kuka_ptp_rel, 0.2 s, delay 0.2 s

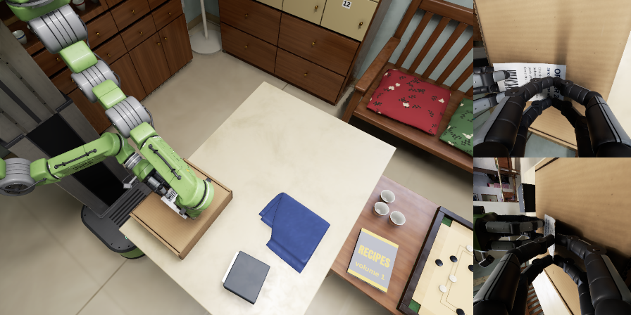R joints -61 -17 32 81 105 78 41, 464 108 109, 86 5 -50, -49 -9 -86, 0, tips 18 -2 145, 18 10 145, -18 7 146, -18 -5 146. L joints -9 31 39 18 55 -137 -118, 547 106 97, -34 -1 -94, 94 2 -34, 0, tips 18 6 146, 18 -4 147, -18 -5 147, -18 5 147. Torso joints 746. Base. Camera 904 -46 995, -33 40 -86, 80 61 -2

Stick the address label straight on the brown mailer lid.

L: PTP_REL {A1 0.02, A2 0.32, A3 -1.05, A4 0.33, A5 -0.52, A6 0.72, A7 -0.56}
